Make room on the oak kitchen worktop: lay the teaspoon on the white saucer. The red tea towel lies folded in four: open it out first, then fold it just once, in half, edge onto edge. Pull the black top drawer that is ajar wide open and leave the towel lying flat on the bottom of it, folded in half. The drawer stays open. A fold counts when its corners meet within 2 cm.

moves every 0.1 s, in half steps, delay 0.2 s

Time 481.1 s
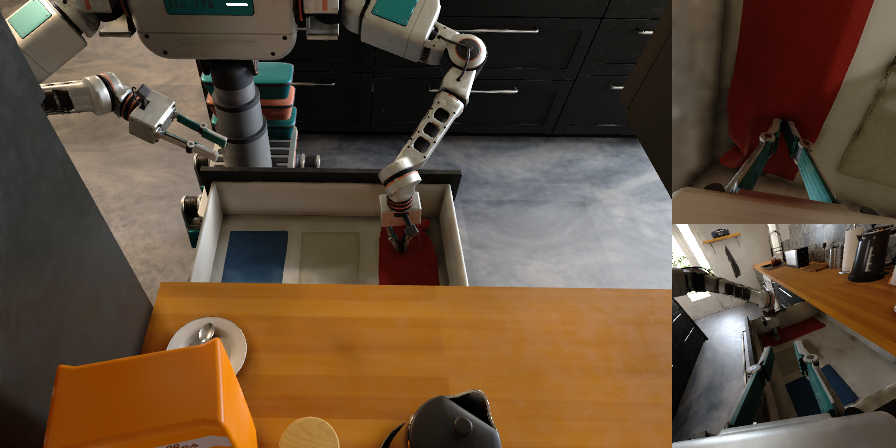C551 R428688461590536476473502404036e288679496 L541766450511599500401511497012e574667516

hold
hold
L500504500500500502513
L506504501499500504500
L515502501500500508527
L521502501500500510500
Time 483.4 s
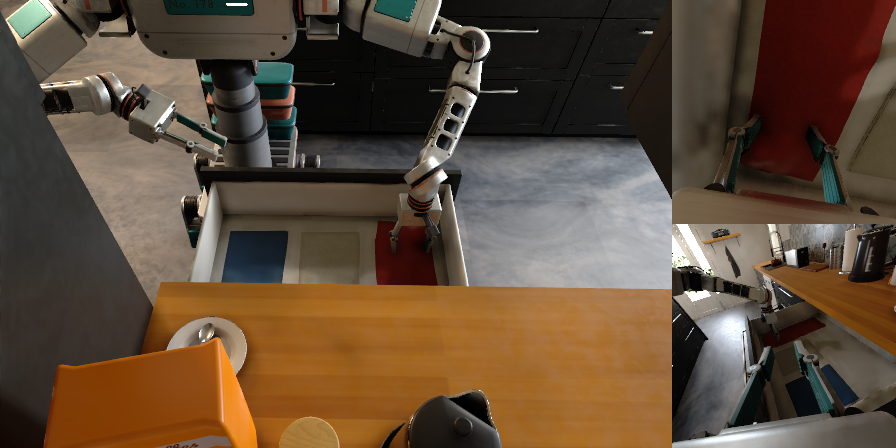C551 R428688461590536476473502404036e288679496 L548766450500600500400500496078e576665521

L507458511495468495495
L510468514492446492500
L514478515489428490497
L517484519487416489500
L518488522485412489497
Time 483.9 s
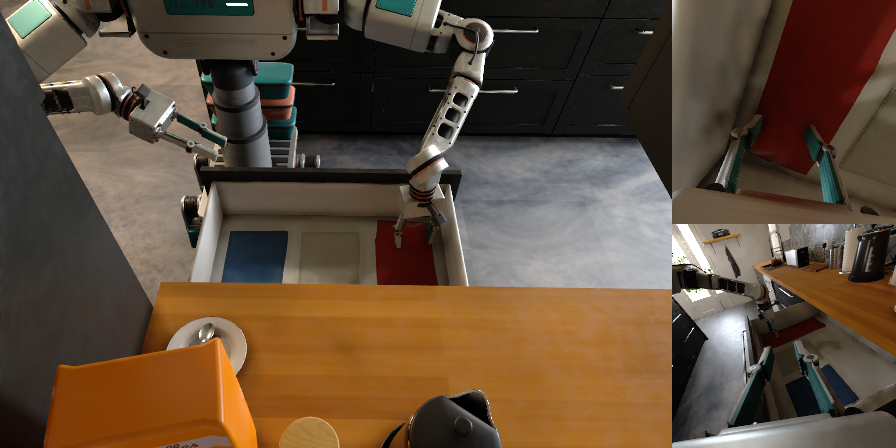C551 R428688461590536476473502404036e288679496 L550760452503600497402502478070e578662525

L518490522485410489500
L518492524485410489497
L518492524485408487500e504488509
L518492524487410487500
L515492521487420489500
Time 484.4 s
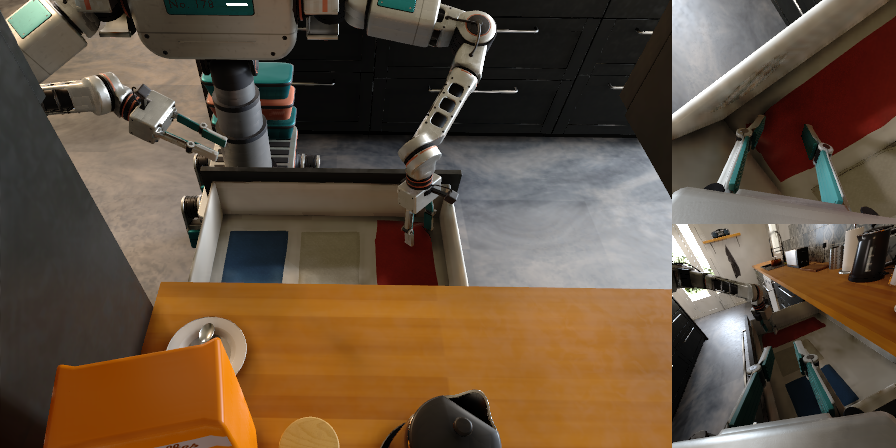C551 R428688461590536476473502404036e288679496 L553757456513599492431503428064e580659530

L514492517489434490500
L509496512493458496500
L506498507497476497497
L503500503500490498497
L500500500500496500497
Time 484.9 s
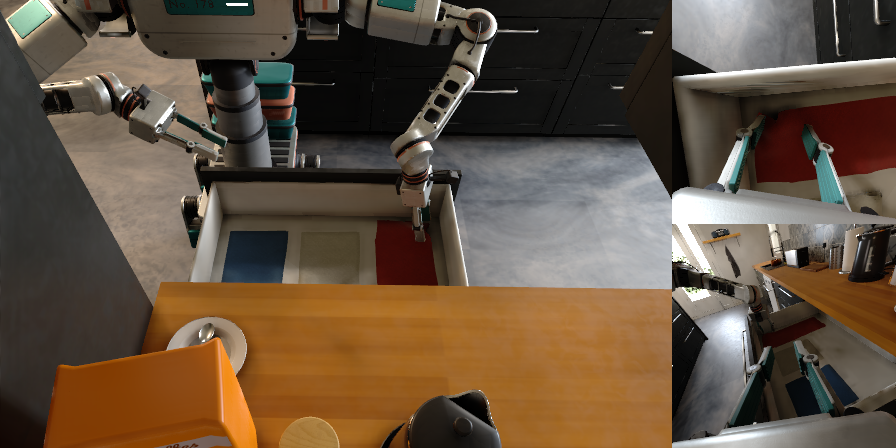C551 R428688461590536476473502404036e288679496 L556756460523597493471500404064e581658531

L500500500500500500500
hold
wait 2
L501500504509516502500
L502500508517534504500
L503498512528554506500
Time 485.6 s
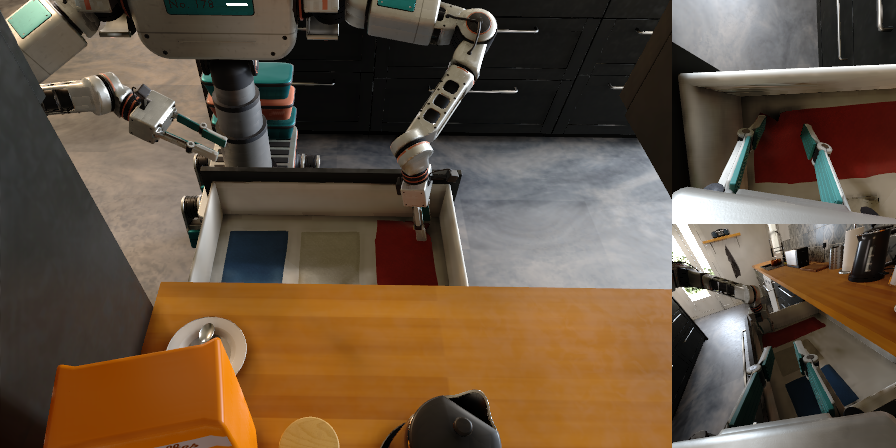C551 R428688461590536476473502404036e288679496 L556756460523597493473500404061e581658531

L504498516534568506497
L502498518539576507500
L504498517541580509495
L502498518541580509500
L504496517541582509500
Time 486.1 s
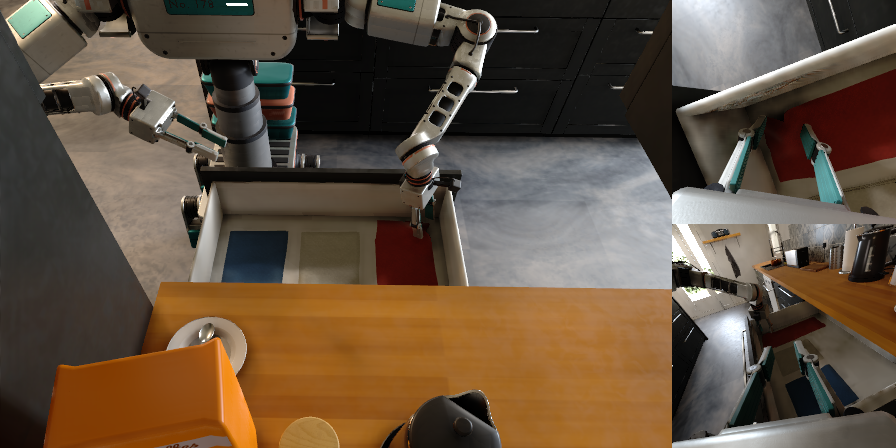C551 R428688461590536476473502404036e288679496 L557756463520598504439516423056e580659528

L506498517541582509500
L504498517541580509500
L506502515536570506500
L503506514532560505497
L505518511520544499500
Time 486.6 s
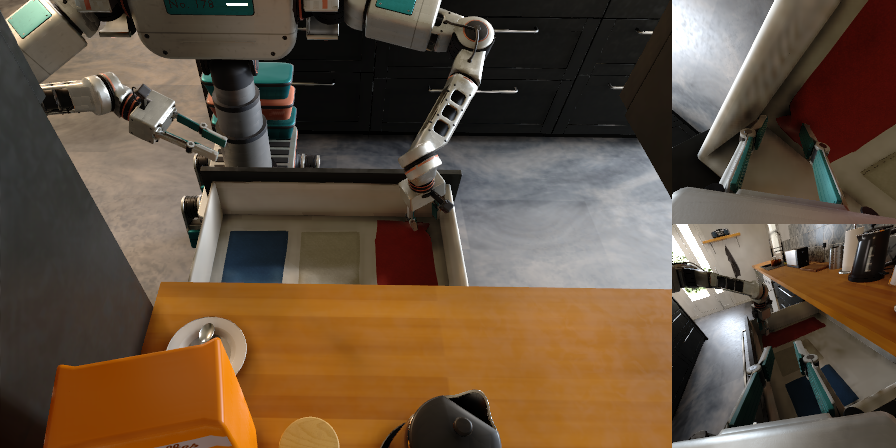C551 R428688461590536475473502404036e288679496 L558755466521596519410526466056e578661524

L505530511512530497500
L504536507505520495500
L503536505501512496500
L500532502
L499528502
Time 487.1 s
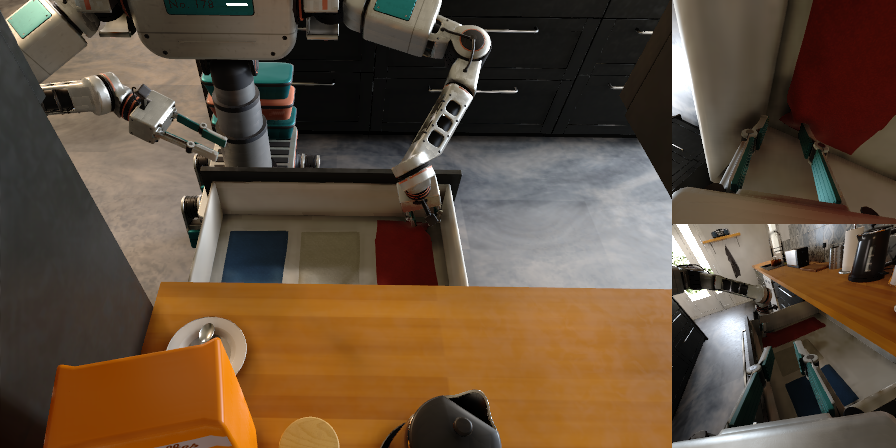C551 R428688461590536476473502404036e288679496 L558759468527593525404528498053e576664520

L490520500500500502500
L479512499499500504500
L471508499499500506500e496498491
L467506498500500508500
L467504498500500510500
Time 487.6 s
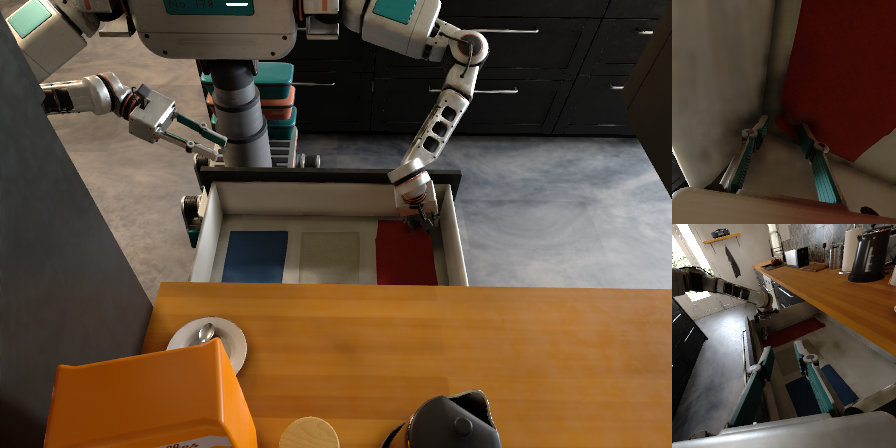C551 R428688461590536476473502404036e288679496 L558763468528593524404529501052e575666519

L473504498501500512500
L484506500501500520500
L496510499501500529500
L504510499499500531500
L506510501499500531500
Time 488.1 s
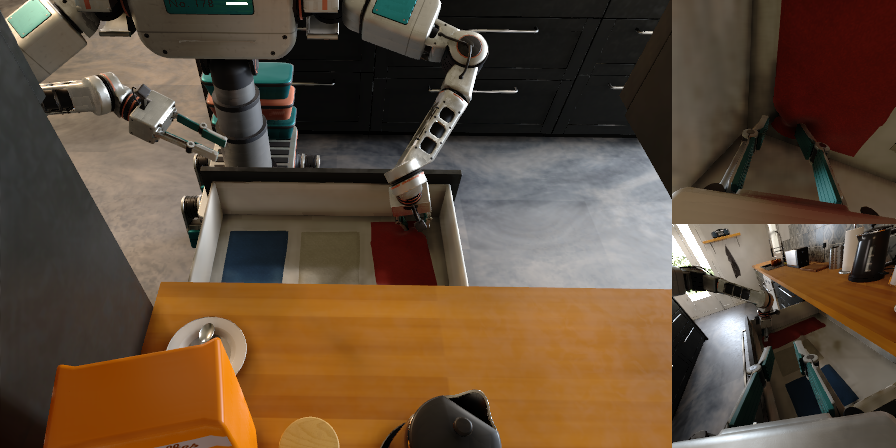C551 R428688461590536476473502404036e288679497 L552764468522594525402522502051e575665518

hold
L504504499499500513500
hold
L502502500
hold
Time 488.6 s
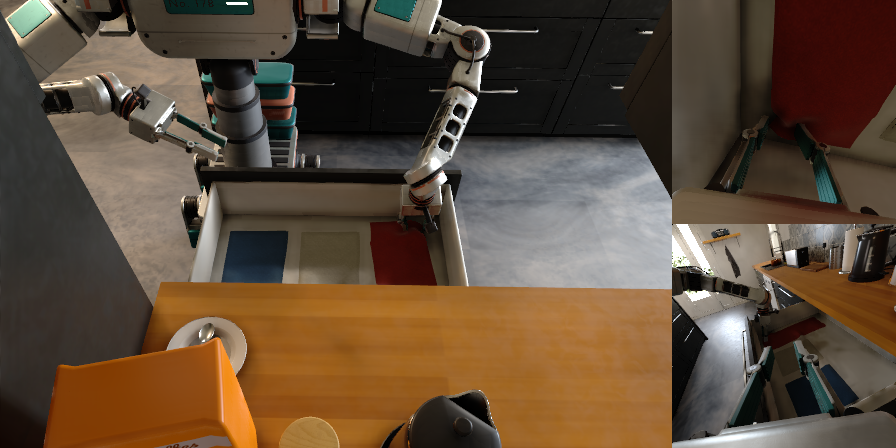C551 R428688461590536476473502404036e288679497 L552765468505597525400504502051e577664522

hold
L496502501500500498491
L492502500500500498481
L487502499501500496500
L485502499501500496490
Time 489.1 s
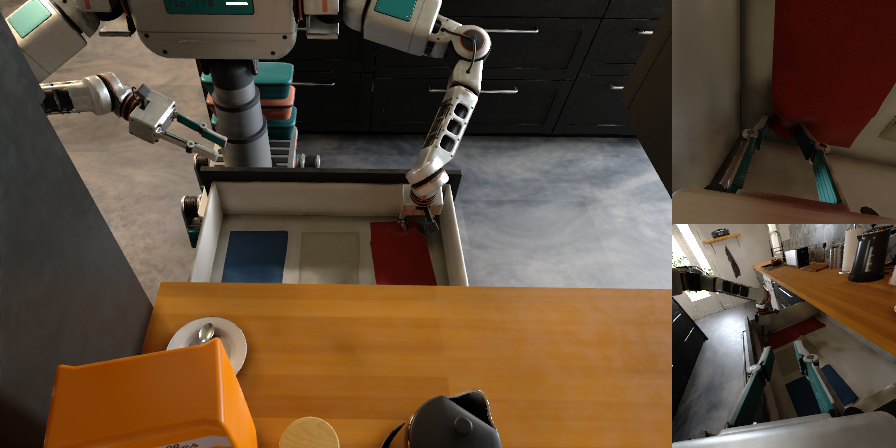C551 R428688461590536476473502404036e288679497 L552765468504597524400504502044e577664522

L484502500501500494490
L484502500501500494490
L484502502499500496490
L484504502500500500490
L484504502500500502490
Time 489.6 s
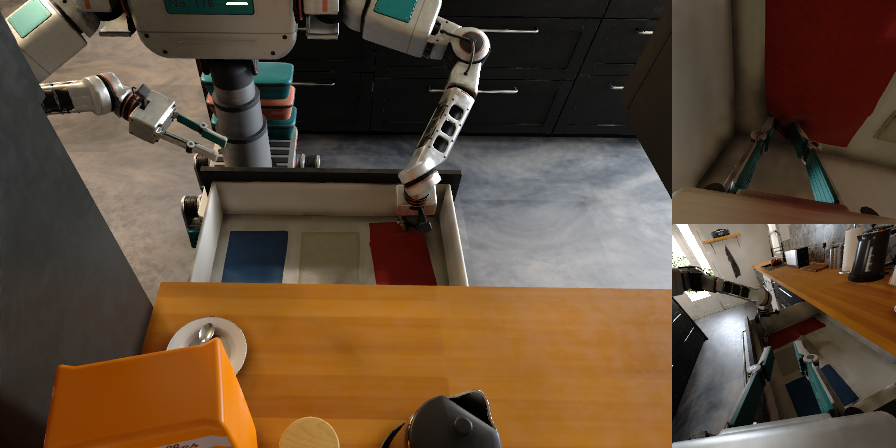C551 R428688461590536476473502404036e288679497 L549765468507597524400507502025e576665521

L486506501501500506490
L488506501501500506491
L490506502499500506491
L496506501499500504495
hold
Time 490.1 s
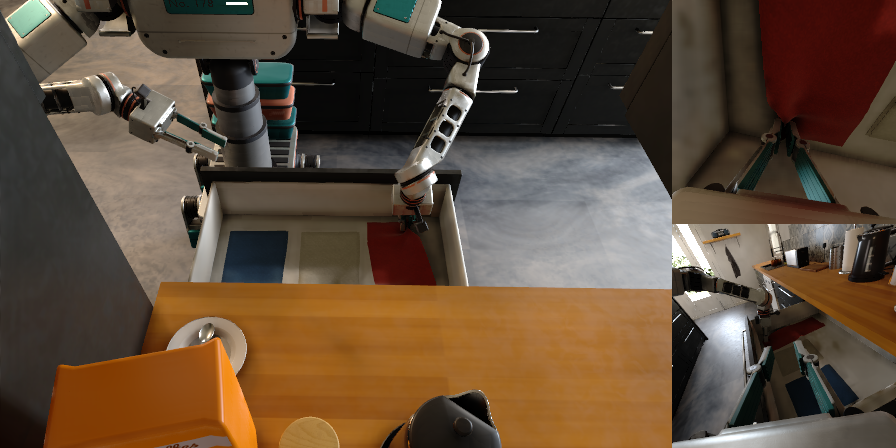C551 R428688461590536476473502404036e288679497 L547765468505597525400505502007e576665520

L498504500500500502500
hold
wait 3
L492488500504496499500
L485472497506492501500
L479456497508488498500
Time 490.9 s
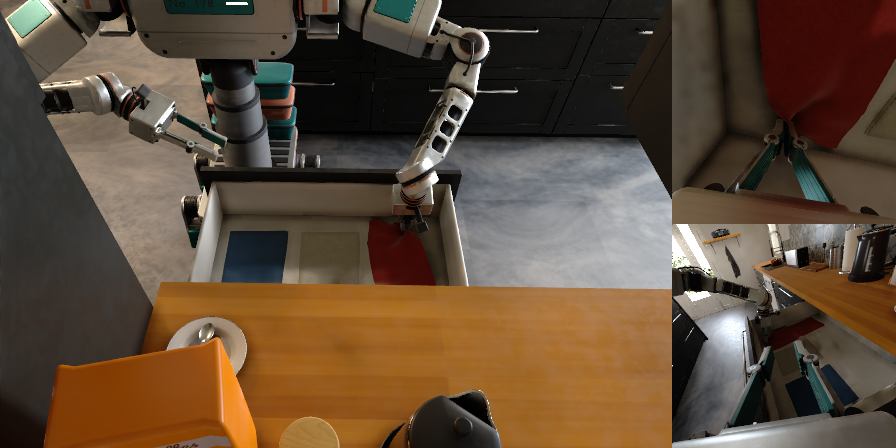C551 R428688461590536476473502404036e288679497 L546766468504597524400503502002e576665521

L476448495510488500500
L472446494512488497500
L471446493512486499500
L467446490514484499500
L465444490516482498500
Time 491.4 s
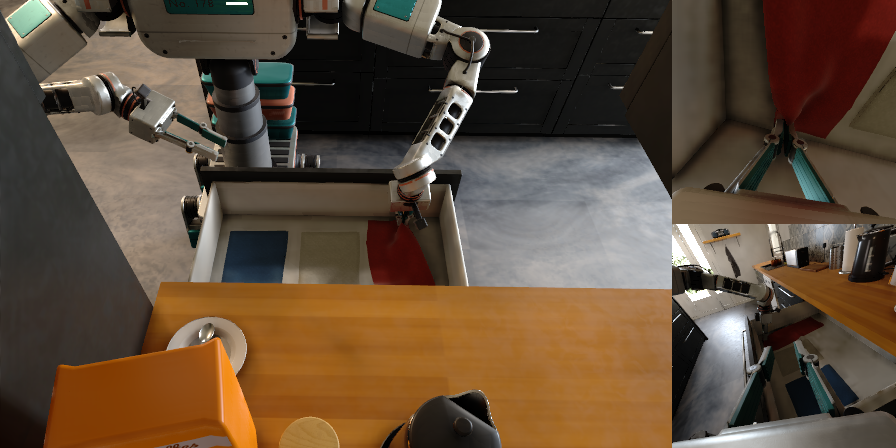C551 R428688461590536476473501404036e288679497 L543758468503596529400504495002e575664518

L460444487516480498500
L459446485518480498500
L459448485516482498500
L459452485516484500500
L461456485515484503500
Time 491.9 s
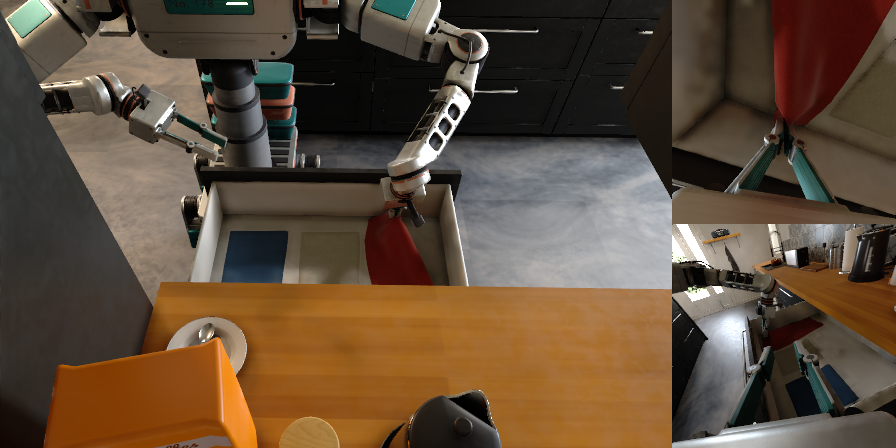C551 R428688461590536476473502404036e288679497 L535747465499592539402507483002e572661510

L464462486515486503500
L475472490511490503500
hold
hold
hold
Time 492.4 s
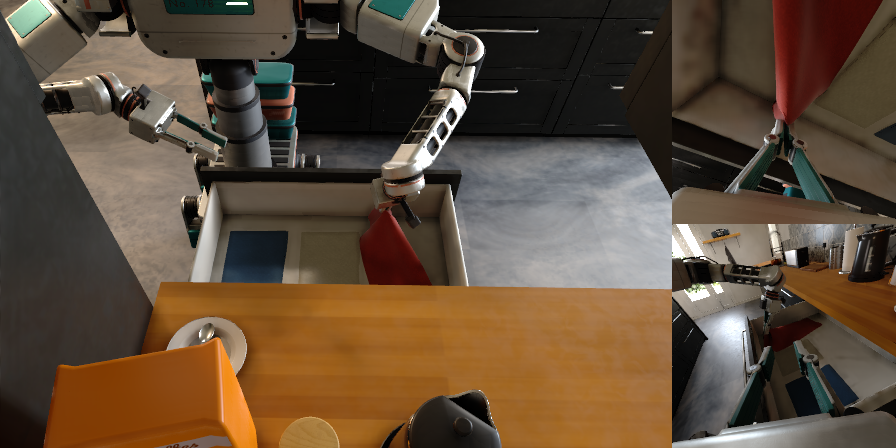C551 R428688461590536476473502404036e288679497 L528739463495588547404508475002e569660505

hold
hold
hold
L504484493500498500500
L511470485
L515454478500496500500
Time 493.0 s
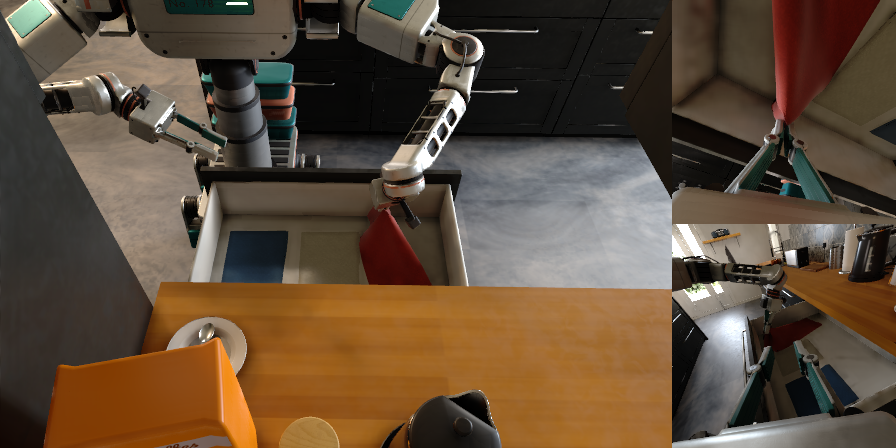C551 R428688461590536476473502404036e288679497 L528739463494588548404507474002e568660504

L519450477500496500500
L519448477502496500500
L517452477502496500500
L512466483
L506480490
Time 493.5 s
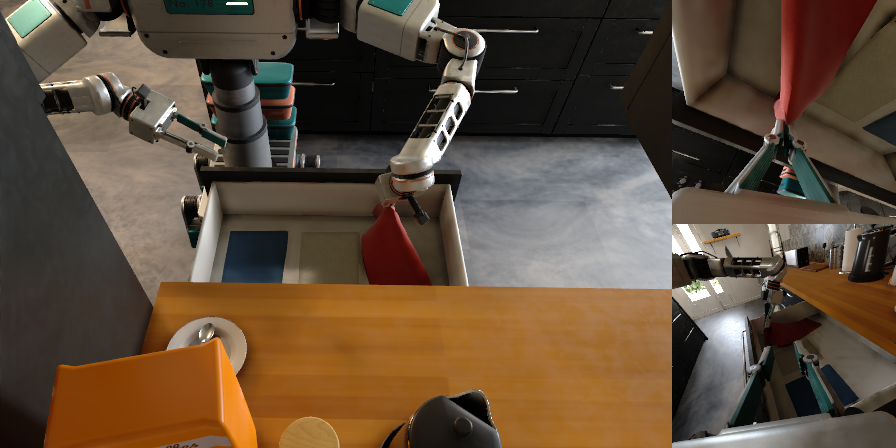C551 R428688461590536476473502404036e288679497 L531730459492588548404507472002e568656503

hold
hold
hold
hold
hold
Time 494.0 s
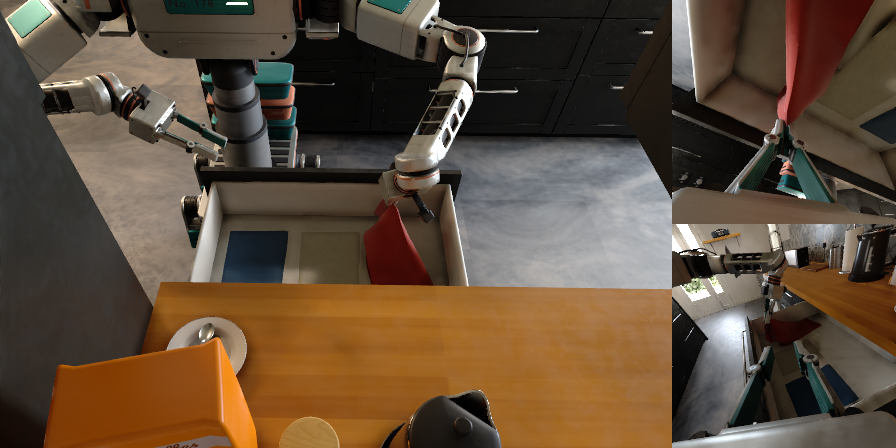C551 R428688461590536476473502404036e288679497 L532727457492587548405508471002e568654502

hold
hold
hold
hold
hold
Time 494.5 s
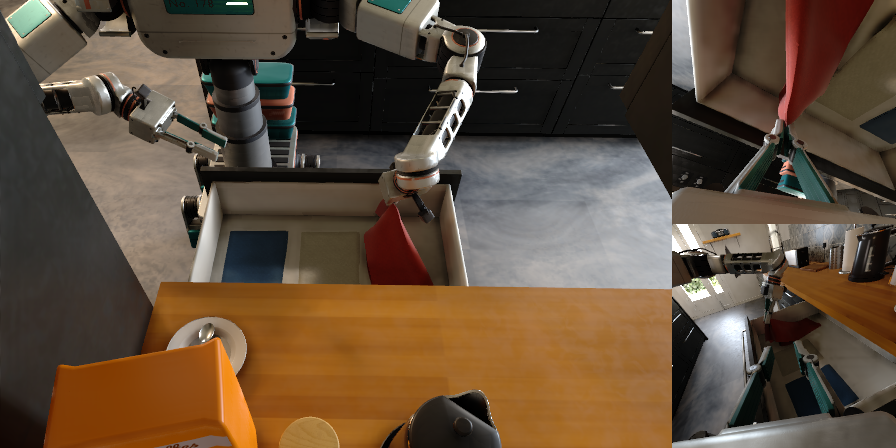C551 R428688461590536476473502404036e288679497 L532727457492587548405508471002e568654502

hold
hold
hold
L489490497500496500500
L478482493502492501500
L463480491504490501500
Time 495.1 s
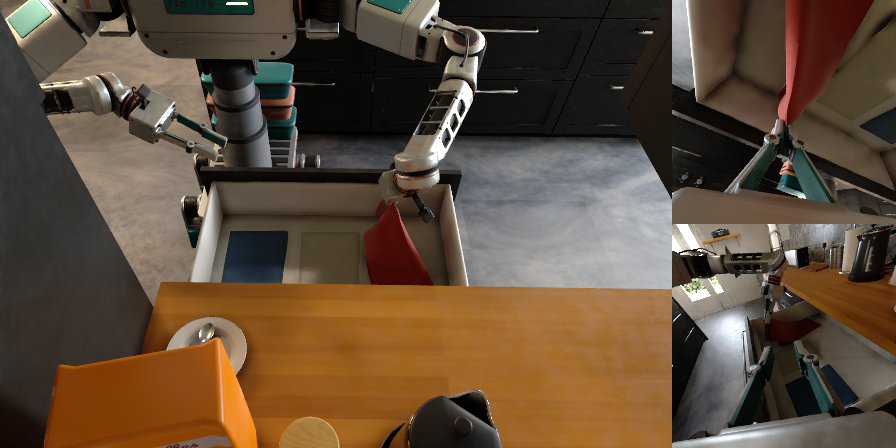C551 R428688461590536476473502404036e288679497 L532727457492587548405508470002e568654502

L454486490504490501500
L451494491504490501500e484490477
L449498494504490501500
L450502496505490503500
L452504497503492503500
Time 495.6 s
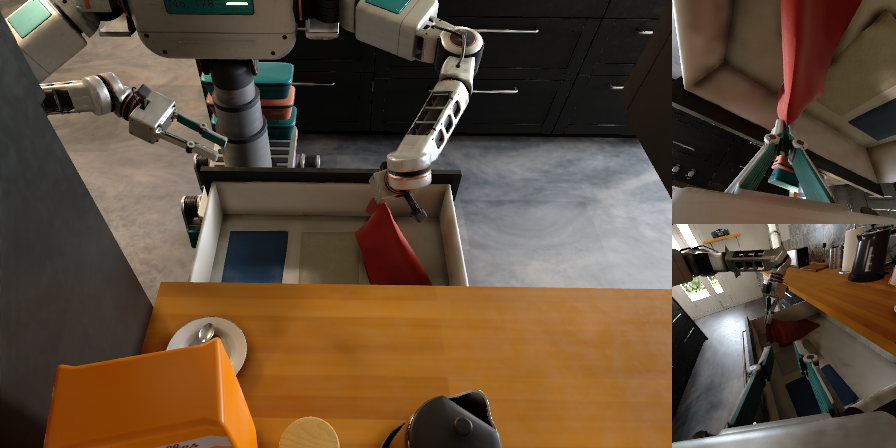C551 R428688461590536476473502404036e288679497 L523724455488586550407508464002e565652498

L463512499502492501500
L476518502
L486516501
hold
hold
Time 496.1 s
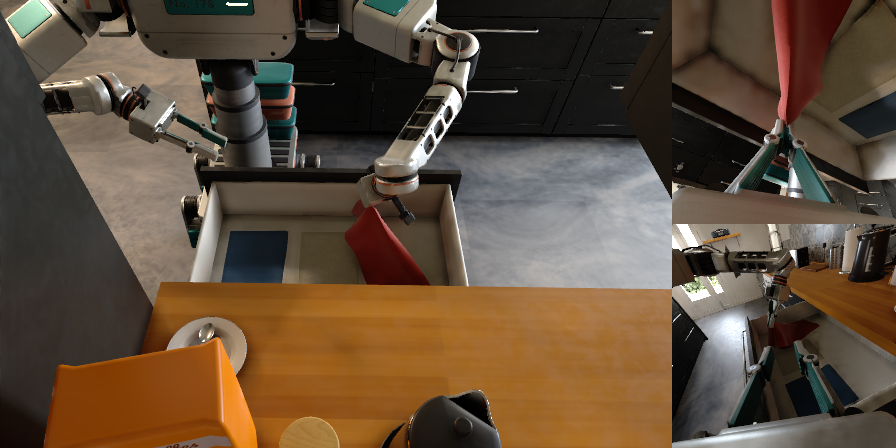C551 R428688461590536476473502404036e288679496 L517726455486585551408508461002e563653496

hold
hold
hold
hold
hold
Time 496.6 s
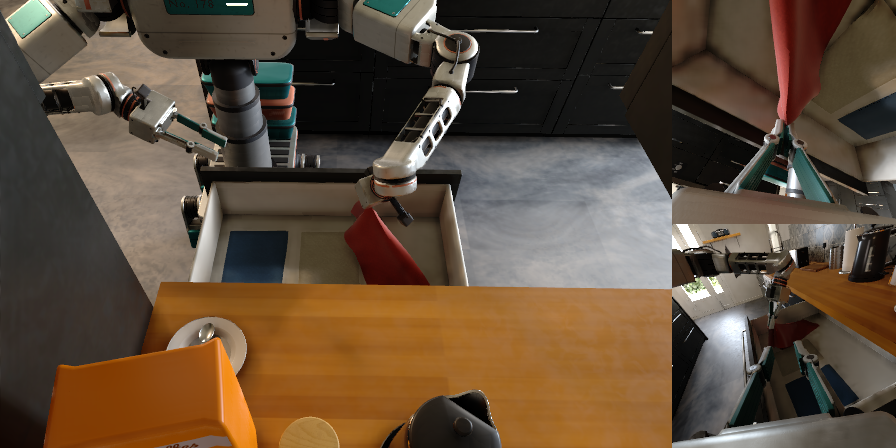C551 R428688461590536476473502404036e288679496 L516727455485585551409508460002e563654496

hold
hold
hold
hold
hold
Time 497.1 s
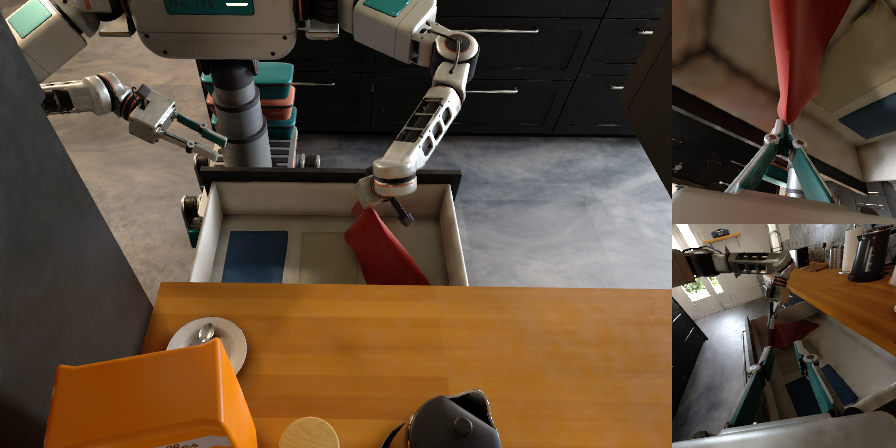C551 R428688461590536476473502404036e288679496 L516727455485585551409508460002e563654496

L516504508498504499500
L530510515498510499500
L544516522495512497500
L549518523495514497500
L553520522495514495500
L551522523495514495500
L553526524495514495500
